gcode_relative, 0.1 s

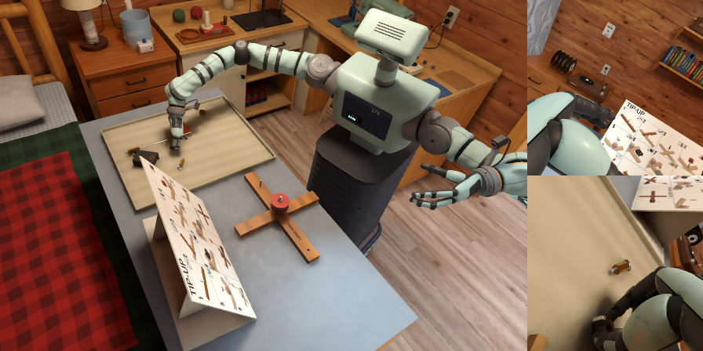R 608 -461 19, 21 -14 -97, 57 82 0, 4, tips 13 27 104, 13 52 105, 5 37 58. L 491 311 382, 27 -93 -24, -96 -28 1, 81, tips 13 10 103, 18 -89 104, 3 -89 105. Base. Camera 1104 385 913, -52 -43 -74, -69 72 7

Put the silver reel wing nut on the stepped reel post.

T1 G91 G1 X0.0 Y0.0 Z0.0 A0.0 B0.0 C0.0 S0.0
